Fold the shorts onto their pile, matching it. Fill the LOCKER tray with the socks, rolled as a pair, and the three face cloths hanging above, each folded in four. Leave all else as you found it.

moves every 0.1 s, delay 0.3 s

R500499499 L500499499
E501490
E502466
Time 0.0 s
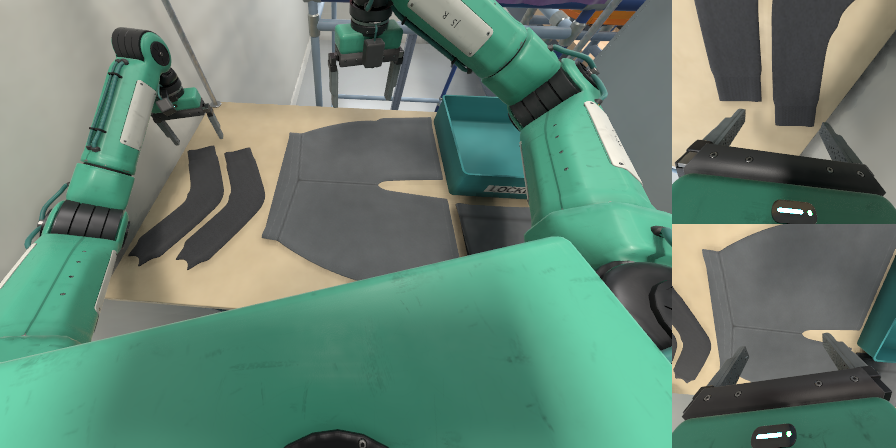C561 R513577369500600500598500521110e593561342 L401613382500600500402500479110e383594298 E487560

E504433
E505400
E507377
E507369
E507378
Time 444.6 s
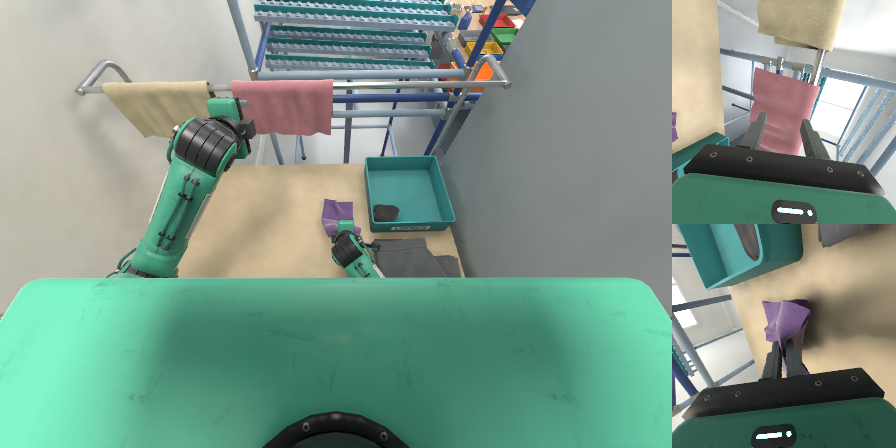C563 R506685341499571571501571429007e560655227 L444592370499541591500409541050e389632281 E500562

R501509486e505498490
R501506490e504499495
hold
hold
hold
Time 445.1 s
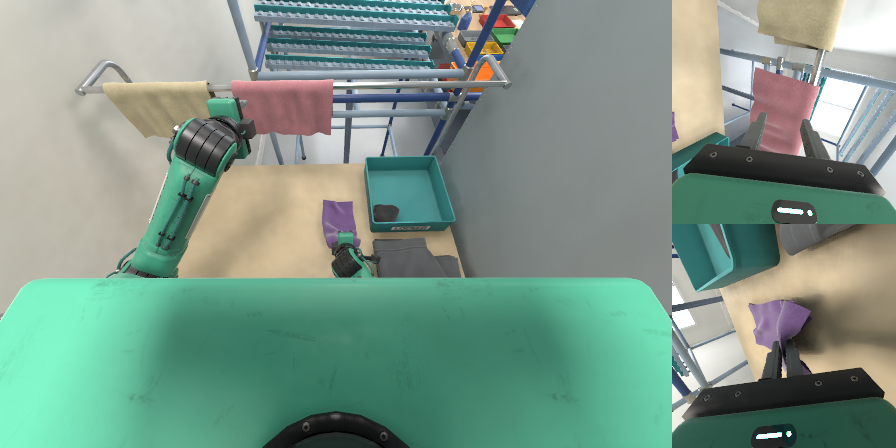C563 R506690334499571570501570429007e562654220 L444592370499541591500409541050e389632281 E500562

hold
hold
R501500499495500500500
R501501499489500500500
R501501500486500500500
R500501499486500499497
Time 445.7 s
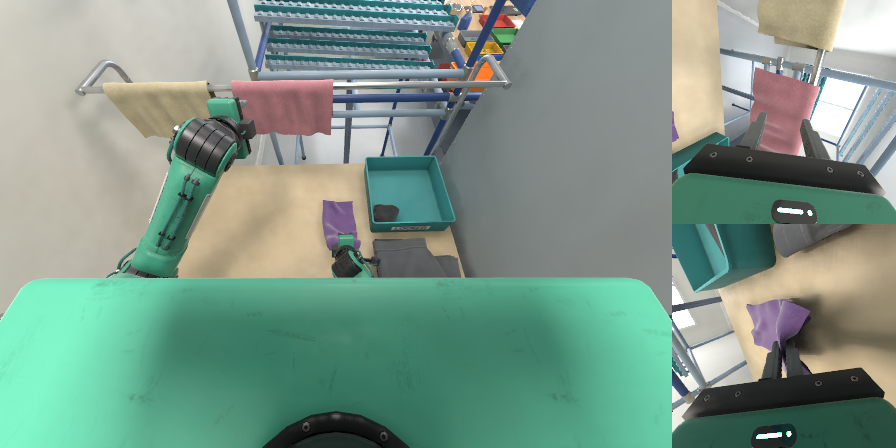C563 R506692333499572570501570428007e562654219 L444592371499541591500409541050e389632281 E500562

R500500498486500500500e491502518
R501500498486500500500
R501500498486500500500
R500501497486500500500
R501500498487500500500
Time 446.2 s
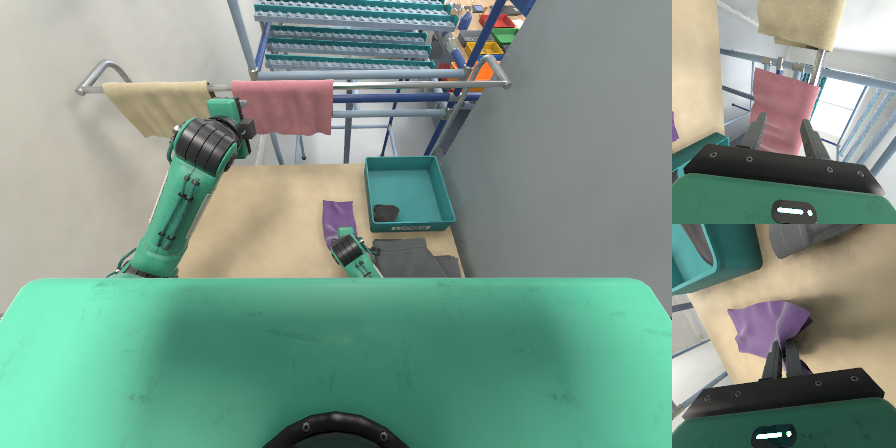C563 R506692332499585552501552415007e558655226 L444592370499541591500409541050e389632281 E500562

R500500497486500499500
R501499498486500499500
R501500498487500500500e491498520
R501504497489500500500
R501508496492500500500
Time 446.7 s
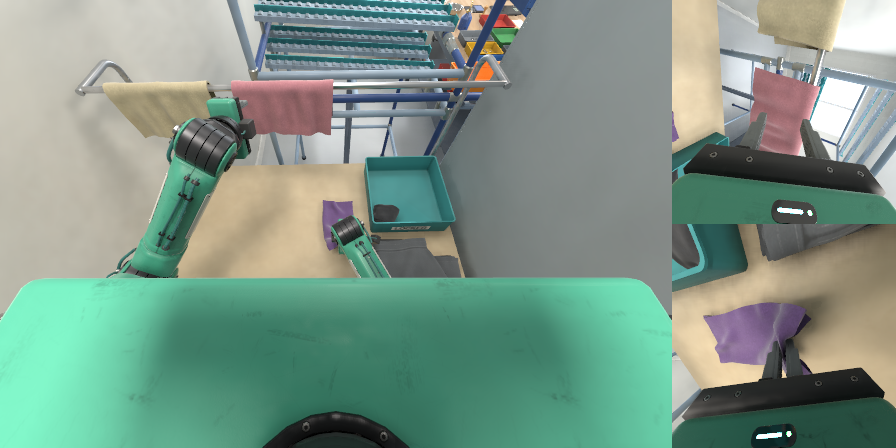C563 R506693332500596527501527404007e552655235 L444592370499541591500409541050e389632281 E500562

R501510495493500500500
R501509495494500500500
R501510495494500500500
R501510496494500500500
R501509497
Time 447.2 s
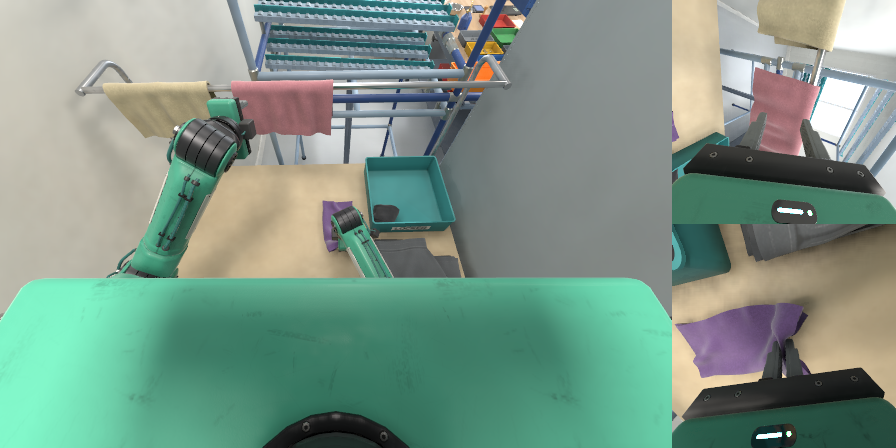C563 R506697330500600510501510400007e548654242 L444592370499541591500409541050e389632281 E500562

R501509497500500500500
R501510497502500500500
R501510498
R501509498501500500500
R501508498502500500500
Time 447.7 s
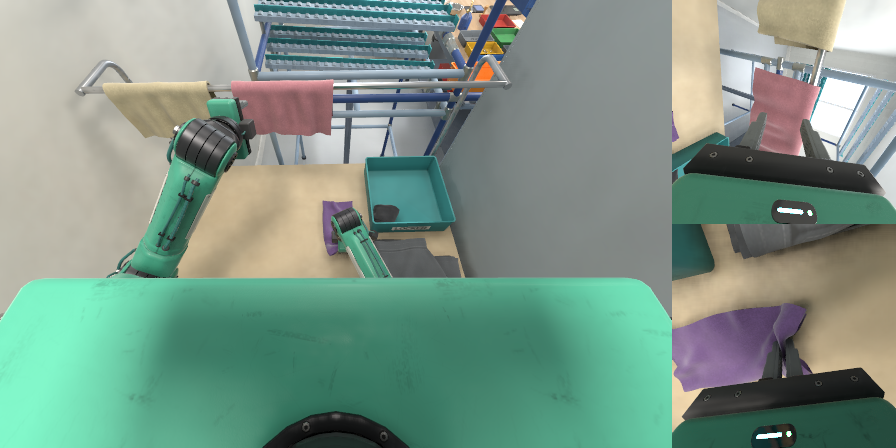C563 R506702329500600505501505400006e547654243 L444592370499541591500409541050e389632280 E500562

R501505499
Re503501502
hold
hold
R501500493500500500540
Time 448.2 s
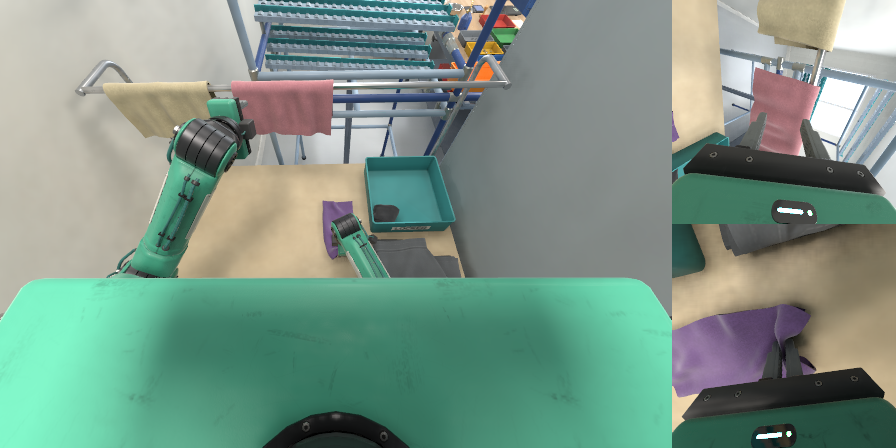C563 R506706328500600507501507400006e548654241 L444592370499541591500409541050e389632281 E500562

R501500487500500500540
R501499484500500500539
R501497485
hold
R501499497
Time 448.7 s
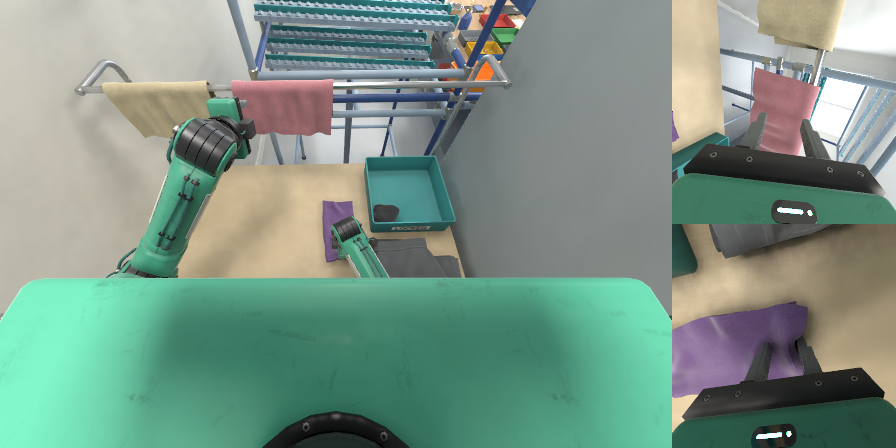C563 R506706325500600507502507400050e549654239 L444592370499541591500409541050e389632281 E500562

hold
hold
R501489496507501501500
R501478493514500501500
R501474491516500500500e515499474
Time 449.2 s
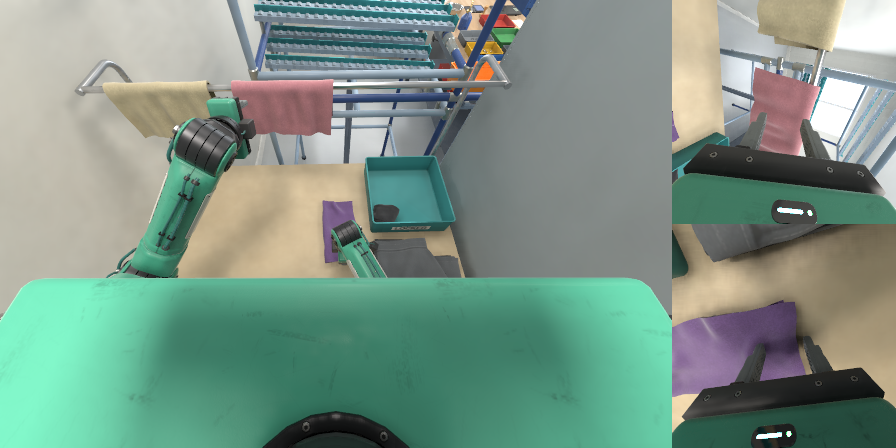C563 R506706322500600507502507400056e549654235 L444592370499541591500409541050e389632281 E500562

R501474492516500500500e515499477
R501475493516500500500e514498476
R501476494515500501500e513497478
R501485496510500500500
R500495498
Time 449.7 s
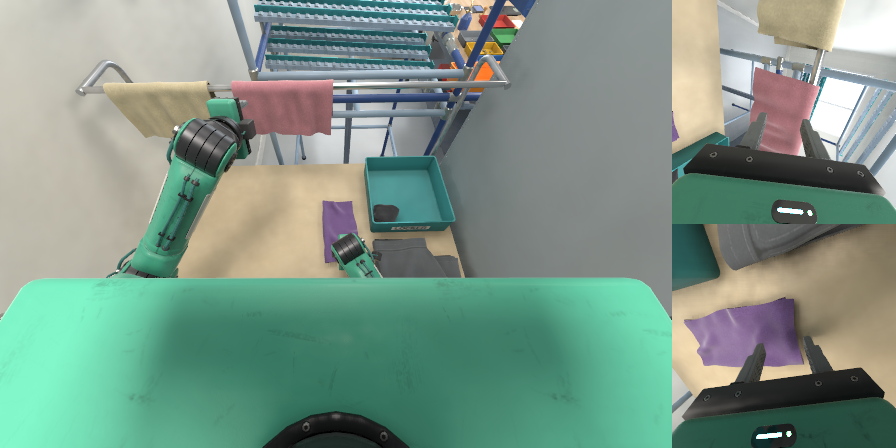C563 R506695319500595531501531405056e555654225 L444592370499541591500409541050e389632281 E500562

R500499499
hold
R500500501499500500540
R495502510496499500540
R488504521492498500540
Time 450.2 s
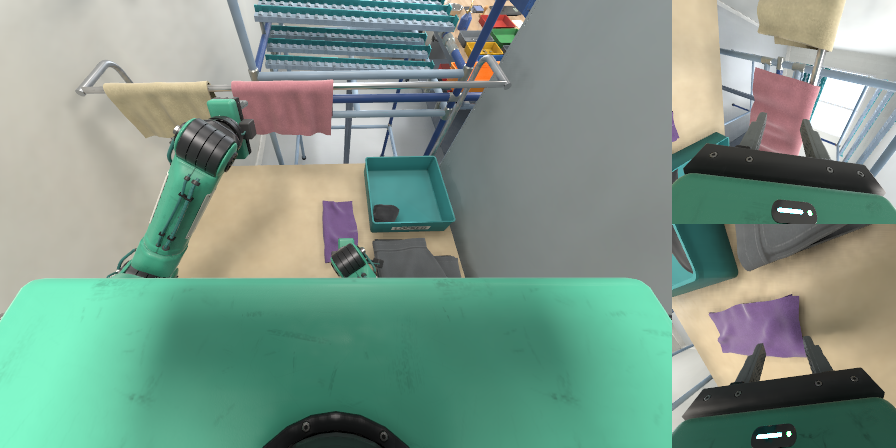C563 R506690318500591542501542409056e558653218 L444592371499541591500409541050e389632281 E500562

R485505527490498500522
R485505527490499500500e479501542
R486505526491499500500
R487504525491498500500
R486504525490498500500e483494544
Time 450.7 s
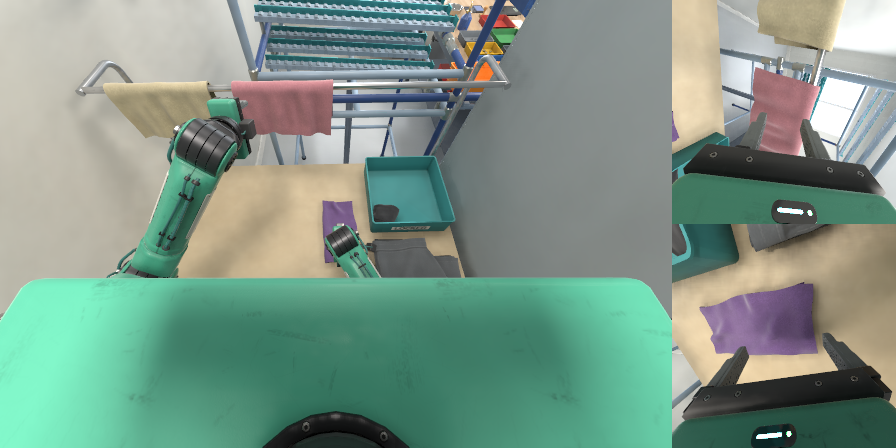C563 R502692326499594533503533406110e551654230 L444592371499541591500409541050e389632281 E500562

R485505525490498500500e492492550
R487511523491498500500e498490548
R489516521491499500500e501489547
R489518520491499500500e502486549
R490516519492499499500e502484547
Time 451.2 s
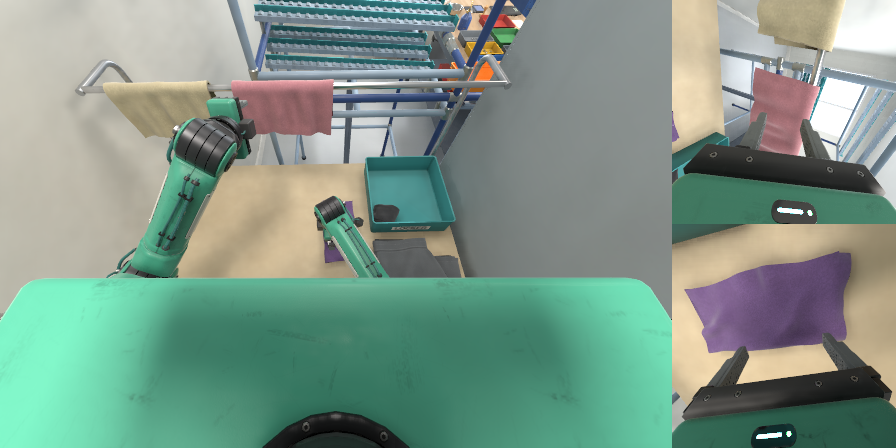C563 R493695342499599513507513401110e543652253 L445592370499541591500409541050e389632281 E500562

R495509511495499500500e501489529
hold
R501499499
hold
hold
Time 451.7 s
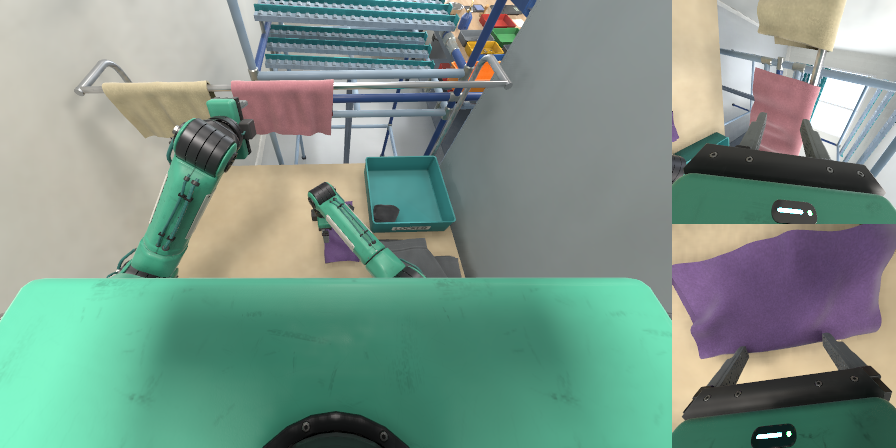C563 R488703350500600499508499400110e544645275 L445592370499541591500409541050e389632280 E500562

R501503500
R501506500
R501507499
R501506499
R501507498
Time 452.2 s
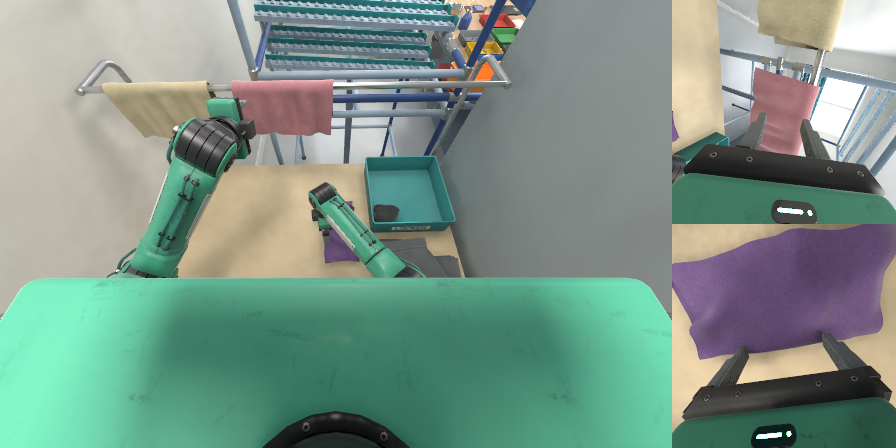C563 R488704350500600500508500400110e544645275 L445592370499541591500409541050e389632280 E500562

R501507498
R501504499
hold
hold
hold
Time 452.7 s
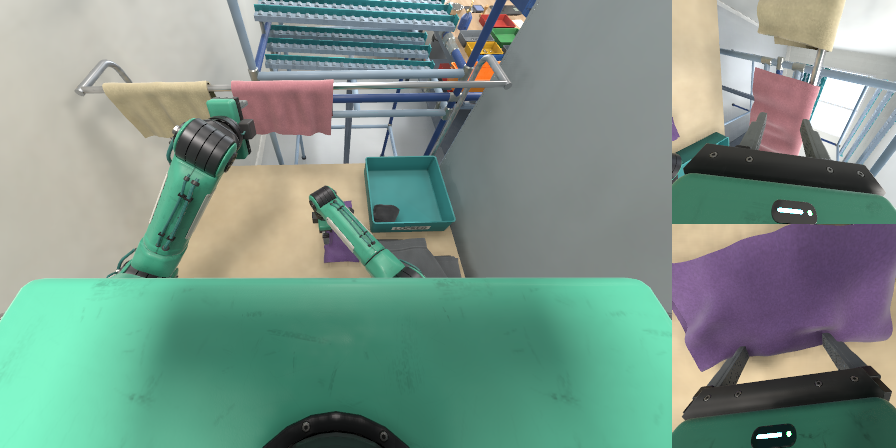C563 R488708350500600500508500400110e543645275 L445592370499541591500409541050e389632280 E500562

R501501499500500500490
R501501499500500500490
R501501499500500500490
hold
hold
hold
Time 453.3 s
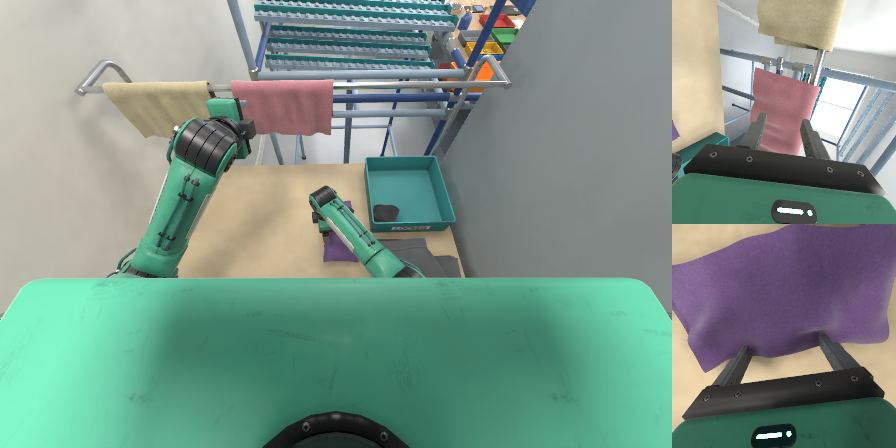C563 R488708350500600500508500400094e543645275 L444592370499541591500409541050e389632281 E500562

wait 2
R501501499500500500490
R501501499500500500490
R501501499500500500490
R501501499500500500490
hold
R501501499500500500503
hold
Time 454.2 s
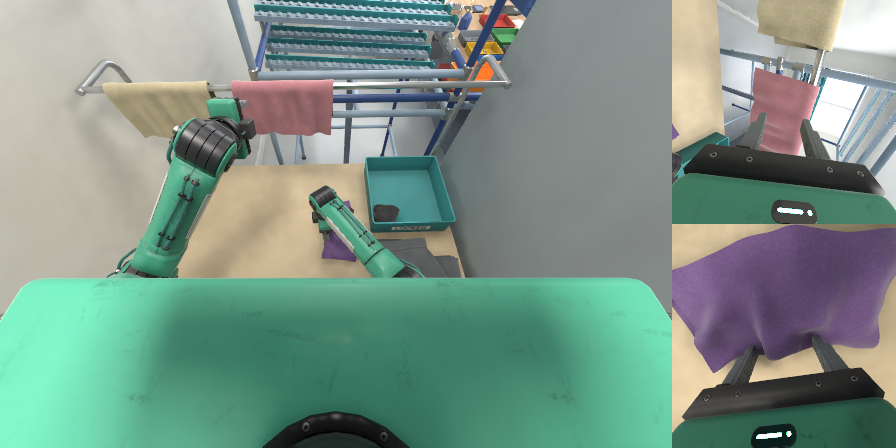C563 R488708351500600500508500400081e543645275 L445592370499541591500409541050e389632281 E500562

hold
hold
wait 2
R501501498500500501490
R501501498500500501490
R501501499500500500490
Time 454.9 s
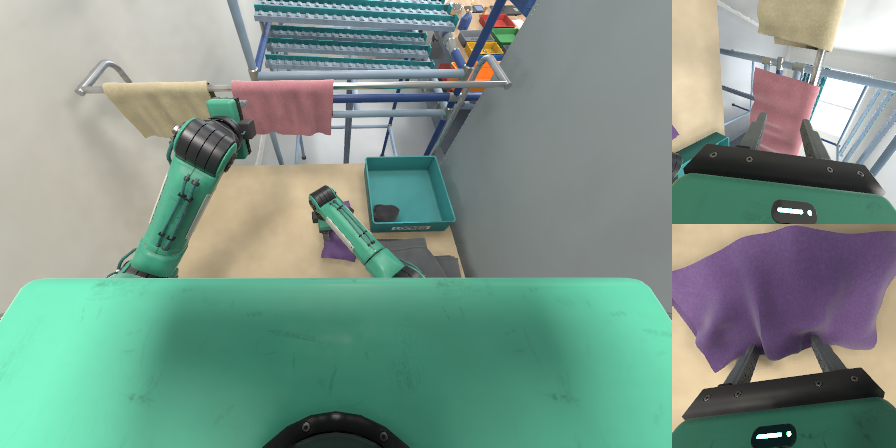C563 R488708351500600500508500400078e543645275 L445592370499541591500409541050e389632281 E500562

R501501499500500500490
R501501499500500500490
hold
R501501499500500500504
hold
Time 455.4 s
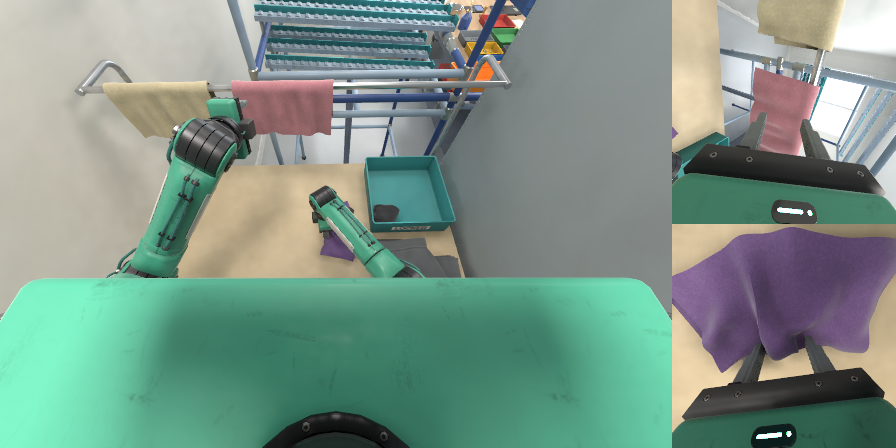C563 R488708351500600500508500400058e543645275 L445592370499541591500409541050e389632281 E500562

hold
hold
R501501499500500500490
R501501499500500500490
R501501499500500500493
hold
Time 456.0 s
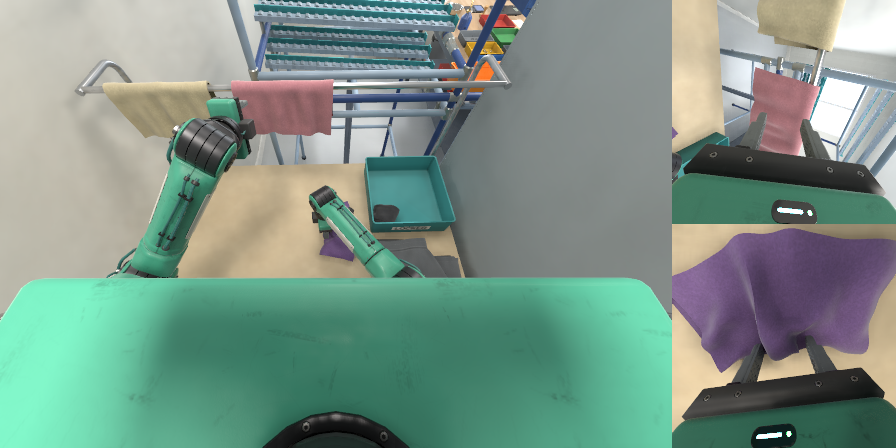C563 R488708351500600500508500400062e543645275 L445592370499541591500409541050e389632281 E500562

hold
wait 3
R501495498500500500505
R500490498
R500492498500500501496
R501496499
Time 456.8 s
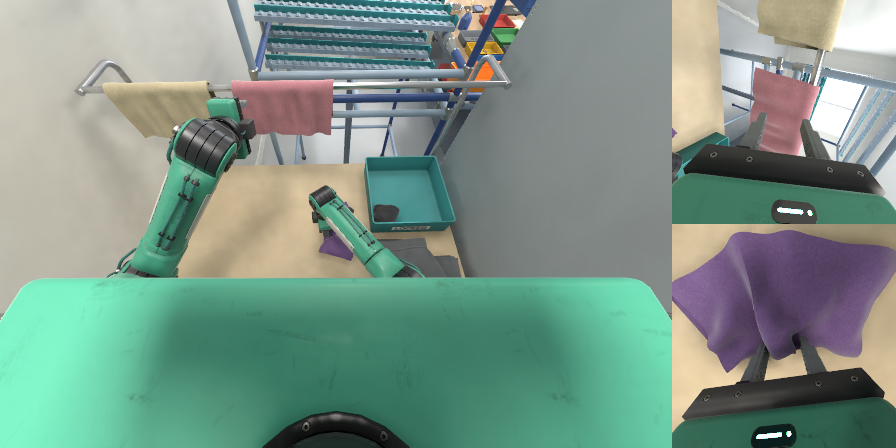C563 R488708351500600500508500400046e543645275 L445592370499541591500409541050e389632281 E500562

hold
hold
hold
hold
R506499500500500500529
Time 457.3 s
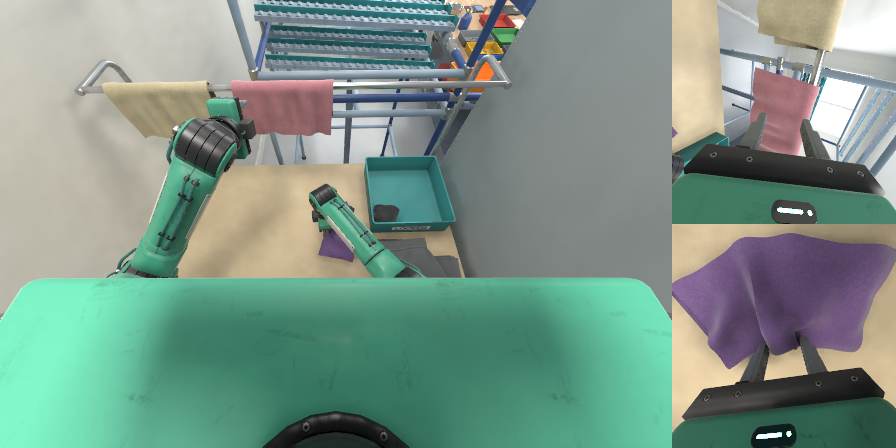C563 R488705350500600500508500400047e543645275 L445592370499541591500409541050e389632280 E500562

R511498500
R513499500
R512499500
R512498500
R513498500
R515499500
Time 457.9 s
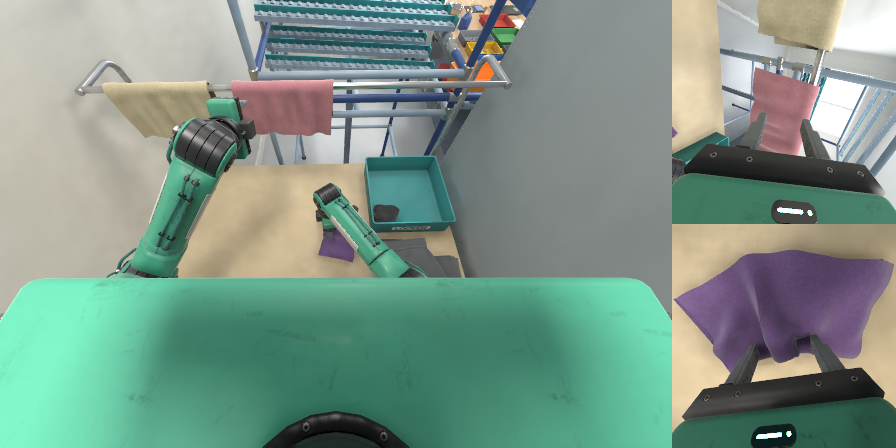C563 R492705351500600500508500400076e545646274 L445592370499541591500409541050e389632280 E500562

R516500500
R516499500e512501501
R516499500e512501501
R510499500e507500501
hold
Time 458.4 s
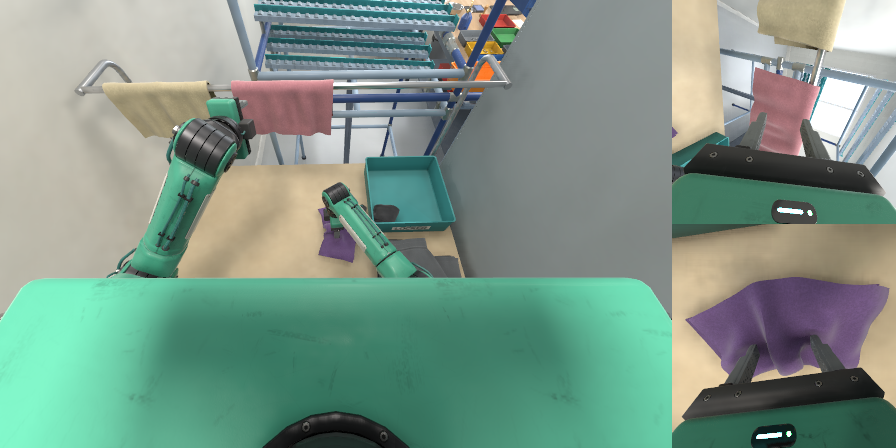C563 R499705351500600500508500400076e550647273 L444592370499541591500409541050e389632280 E500562

R501499500
hold
R501499499501500500508
R500500496501501500500
R499501494500502500500
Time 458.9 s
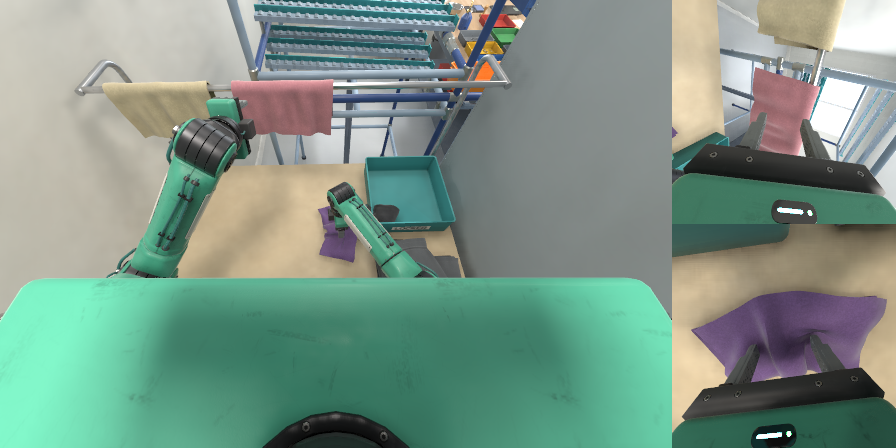C563 R503705351500600500508500400076e553647273 L444592370499541591500409541050e389632280 E500562

R498502494500502500500
R499502494500502500500
R500505495
R501508497500501500500
hold
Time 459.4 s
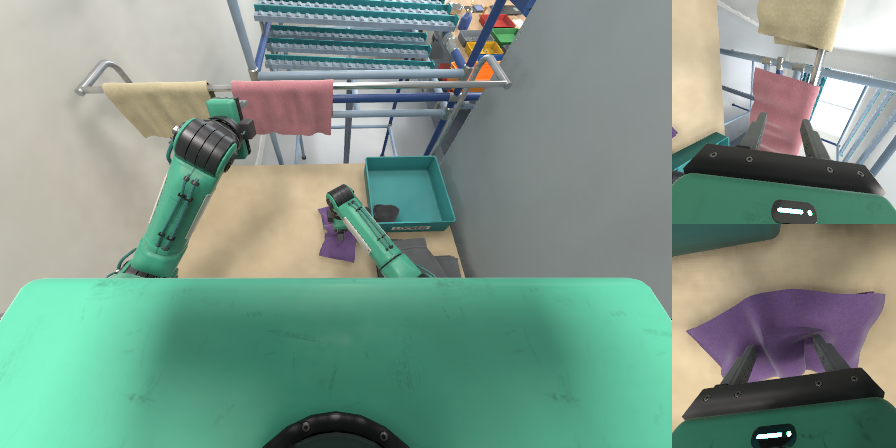C563 R502705350500600500506500400084e553648271 L444592370499541591500409541050e389632280 E500562

hold
R501501499
hold
R501501499500500500490
R501501499500500500490
R501501499500500500490
hold
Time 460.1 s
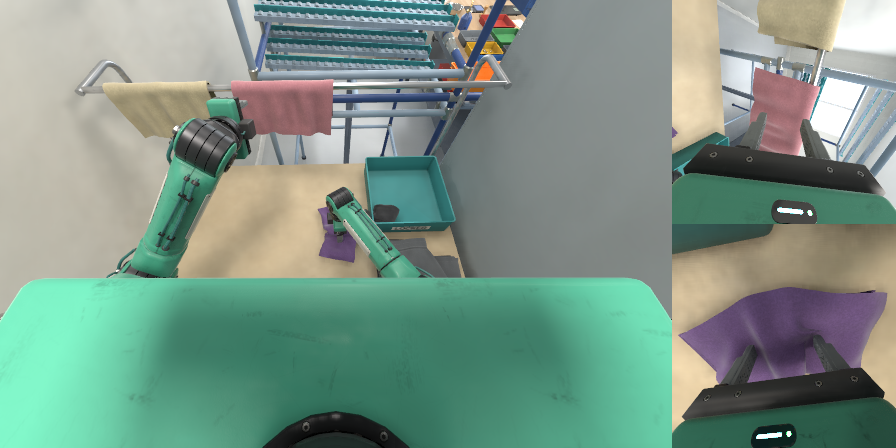C563 R502707349500600500504500400084e552648271 L444592370499541591500409541050e389632281 E500562

hold
hold
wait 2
R500501499501500500490
R500500499501500500490
R500500499500500500496
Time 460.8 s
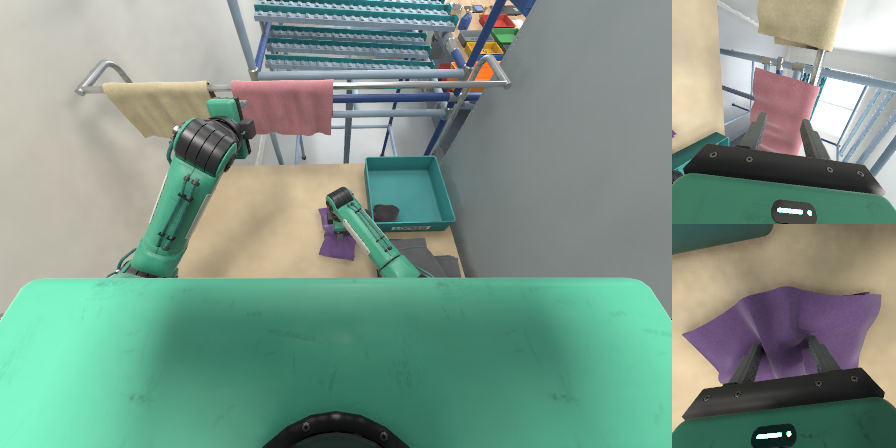C563 R502708349500600500504500400068e552648271 L444592370499541591500409541050e389632281 E500562

hold
hold
R501501499
hold
hold
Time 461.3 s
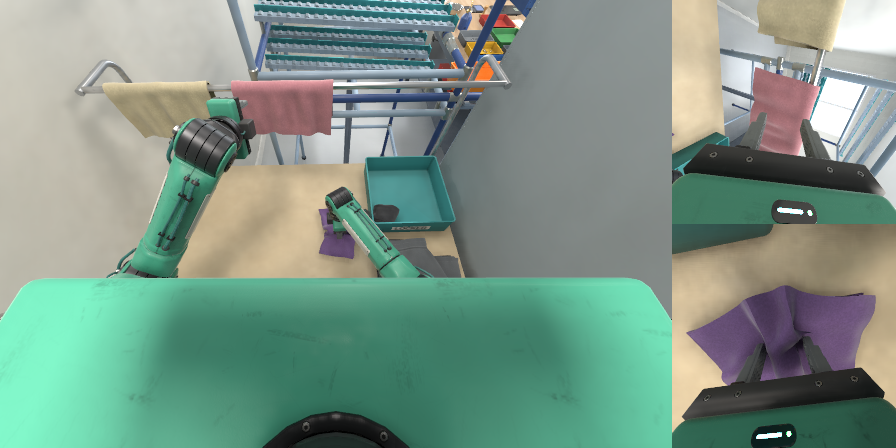C563 R502707349501600500504500400055e552648271 L444592370499541591500409541050e389632281 E500562

R501500499500500501490
hold
R501500499501500500497
hold
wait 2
R501500499500499500490
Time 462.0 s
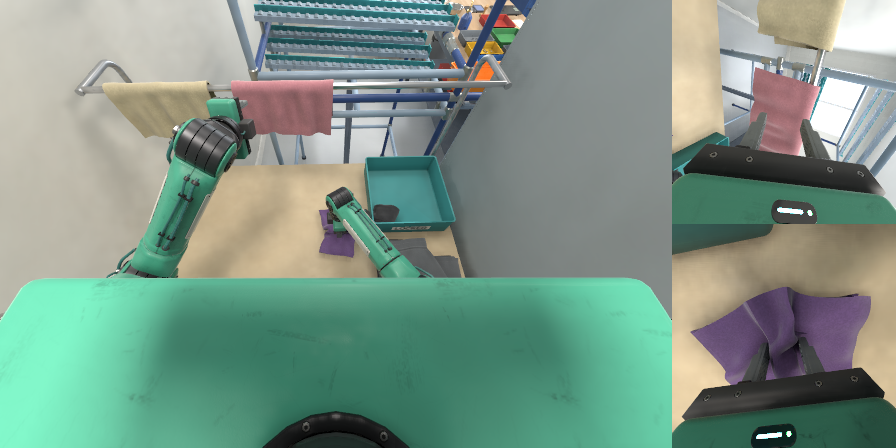C563 R502707349500600500504500400043e552648270 L444592370499541591500409541050e389632280 E500562

hold
R501500499500500500497
hold
hold
hold
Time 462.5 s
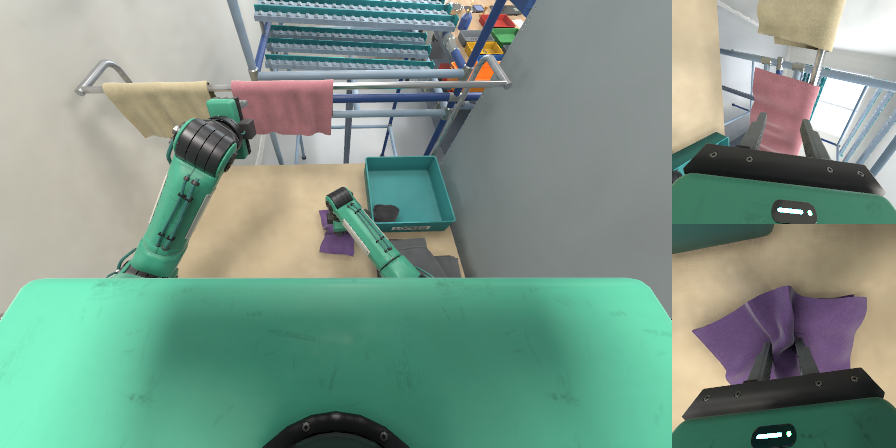C563 R502707349500600500505500400031e552648270 L444592370499541591500409541050e389632280 E500562

hold
hold
R501500499500500501490
hold
hold
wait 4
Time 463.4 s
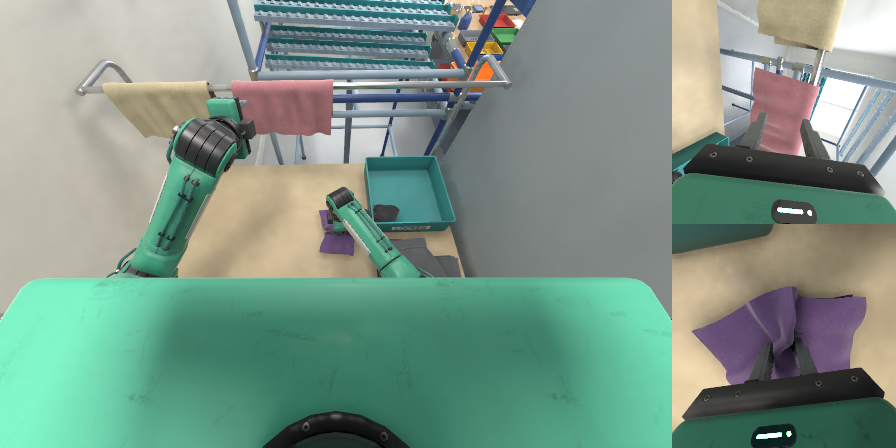C563 R502707349500600500504500400031e552648270 L444592370499541591500409541050e389632280 E500562

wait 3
R501500499500500500494
hold
R500500499500500500494
hold
R501501500501500500494
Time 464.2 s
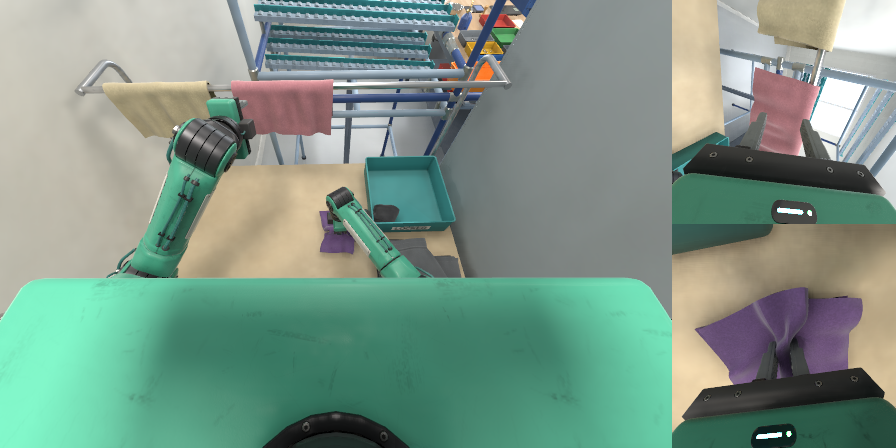C563 R502707349500600500504500400018e552648270 L444592370499541591500409541050e389632281 E500562

hold
R501500499
hold
R501501499500500500495
hold
hold
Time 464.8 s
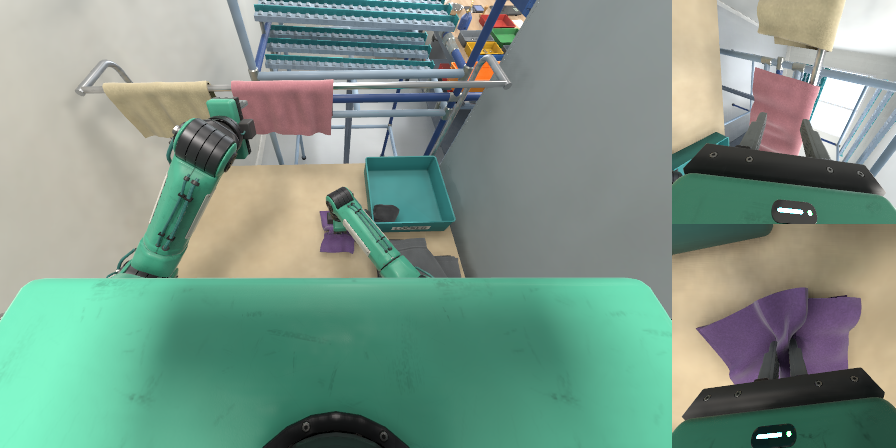C563 R502707349500600500504500400014e552648270 L444592370499541591500409541050e389632281 E500562

hold
R501494499
R501488499
R501485499
R500484499
R500484499
R501484500
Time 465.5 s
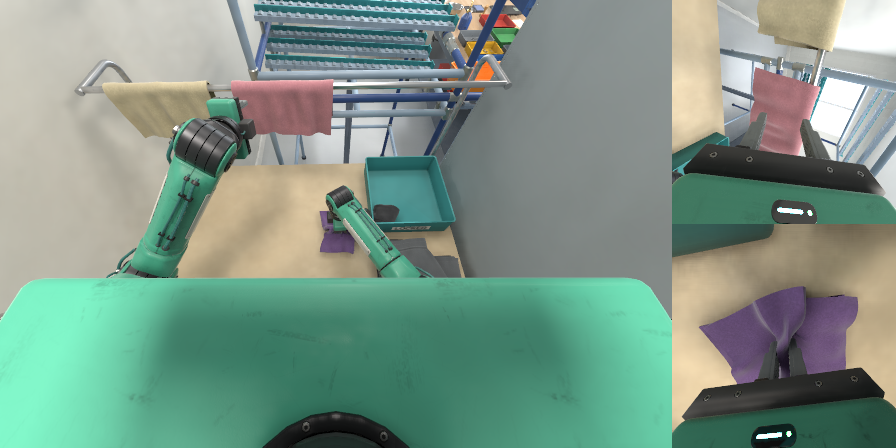C563 R502706349500600500504500400014e552648270 L444592370499541591500409541050e389632280 E500562

R501484500
R501483500e503498505
R501484499502500500500
R502485500505500500500
R503485500506501500500
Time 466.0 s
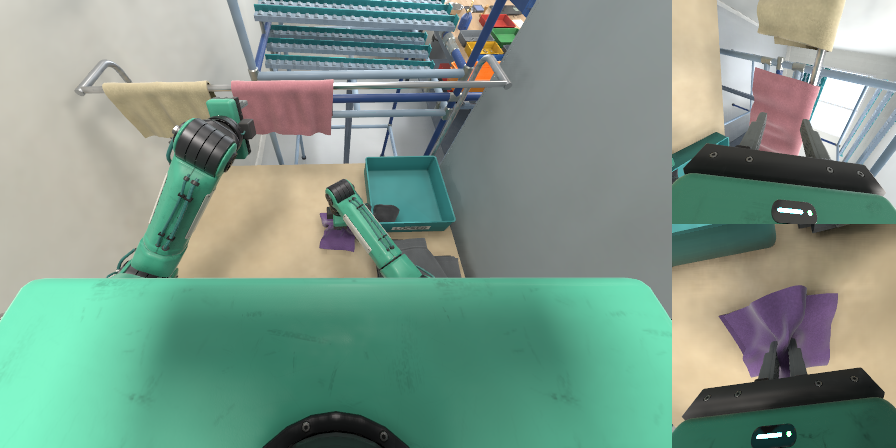C563 R502697349500600500504500400014e552648271 L444592370499541591500409541050e389632280 E500562

R503485500506501501500
R502485500506500501500
R502485501506500500500
R503485501506501500500
R503485500507501500500
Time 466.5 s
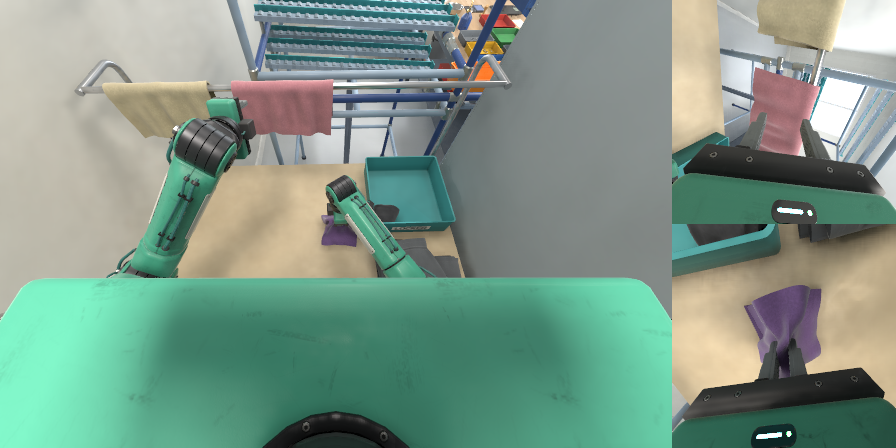C563 R503689349500600508503508400014e555649269 L444592370499541591500409541050e389632280 E500562

R504484502508501500500
R505484504510500500500
R506484506511500501500e512501497
R507484505511501501504e513501497
R507483505511501500500
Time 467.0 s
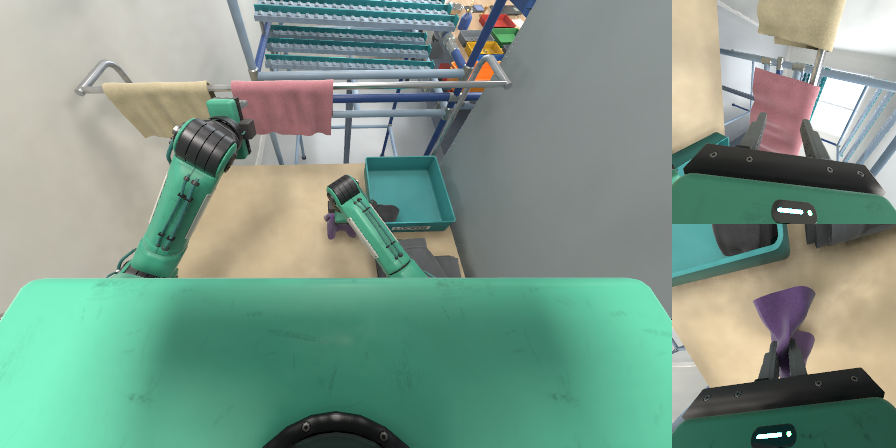C563 R504681350500598519502519402013e557650267 L444592370499541591500409541050e389632280 E500562

R506483505511500500500
R507483505511500500500
R506485504510501501500
R504490502507501501500
R502496501503500500500
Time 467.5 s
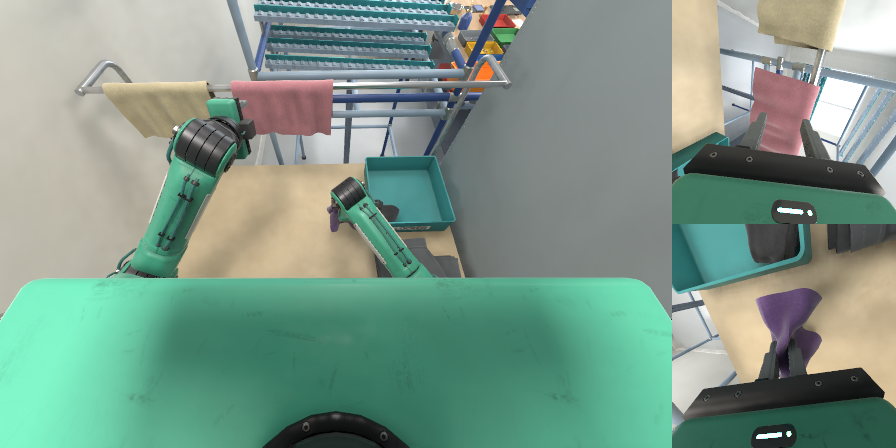C563 R506673353500593537502537407013e563651264 L444592370499541591500409541050e389632280 E500562

hold
hold
hold
hold
hold
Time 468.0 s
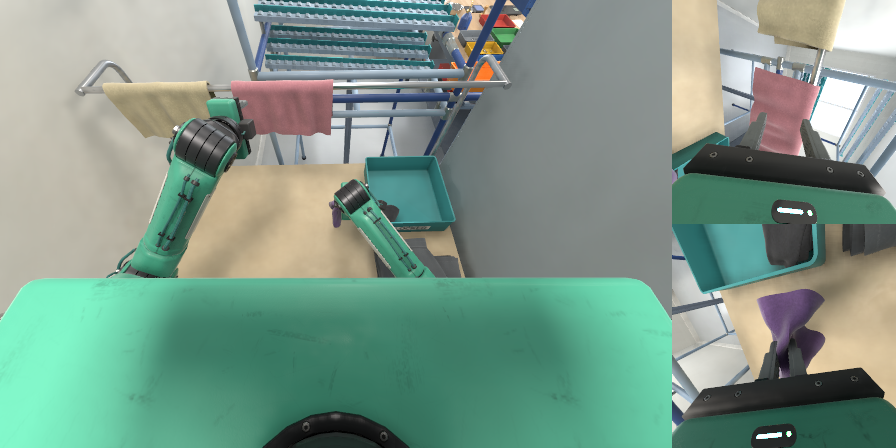C563 R508668355500588547501547412013e565651263 L444592370499541591500409541050e389632280 E500562

hold
hold
hold
hold
hold
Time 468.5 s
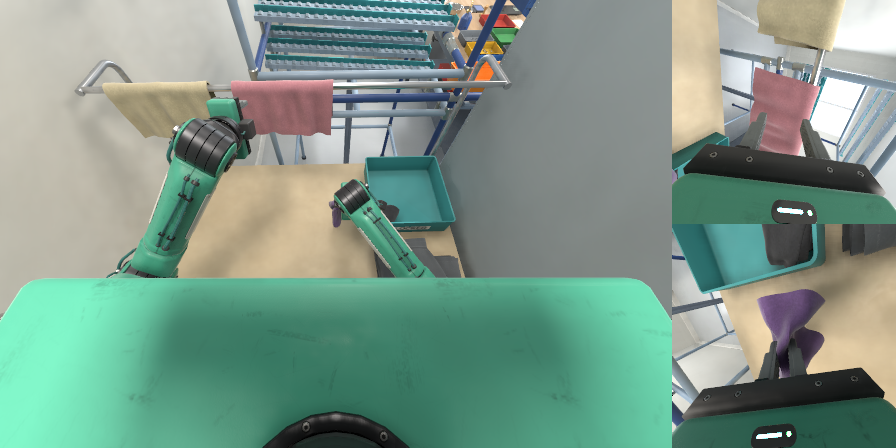C563 R508668355500588547501547412013e565651263 L444592370499541591500409541050e389632280 E500562

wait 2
R504490502506500500500
R508481505510500500500
R510477506511500501500e513499500
R510477507511500501500e514499501
R511477507512500500500e513499500
R512478508511500500500e512499499
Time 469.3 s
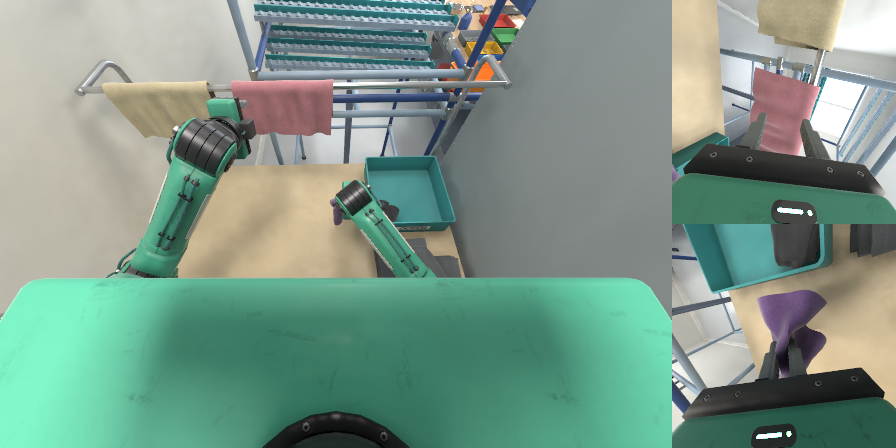C563 R510664356500585553501553415013e567651262 L444592370499541591500409541050e389632280 E500562

R518486510509500500500e516498499
R524493513507500500500e520497499
R528497514506500500500e522496499
R529498514506500501500e521495499
R528498514506500501500e521495498
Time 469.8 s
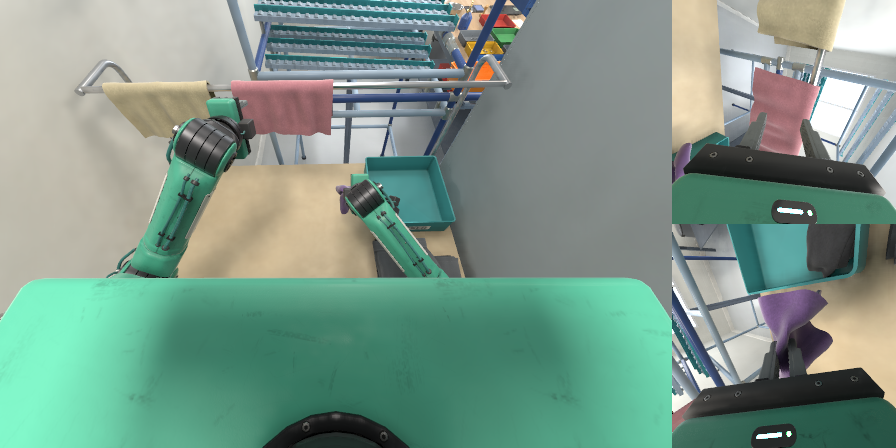C563 R516654361499574567501567426013e575650261 L444592370499541591500409541050e389632281 E500562

R528497514506500500500e520495499
R528497514506500500500e520495499
R528497514506500500500e519494499
R528497514505500500500e518494499
R528497514505500500500e518493499
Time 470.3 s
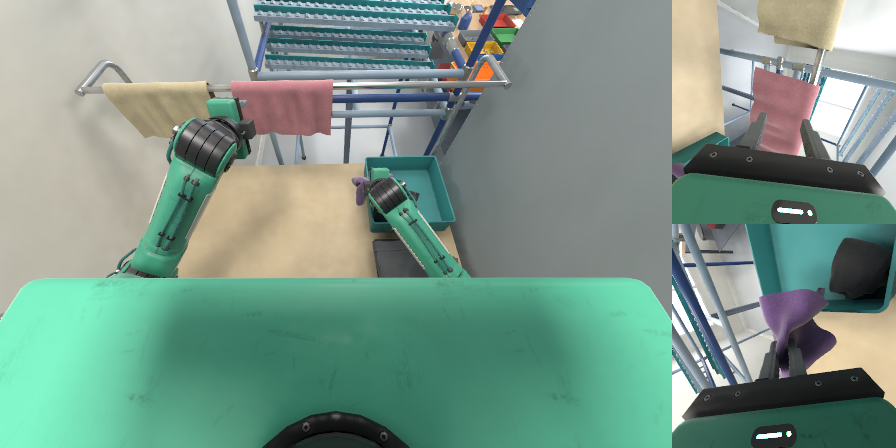C563 R531653369499567575501575433013e586648260 L444592370499541591500409541050e389632280 E500562

R528497514506500500500e518493499
R528497514506500500500e517493499
R527500515505500500500e515494501
R526503517504500500500e513494503
R526504517503500500500e512493504
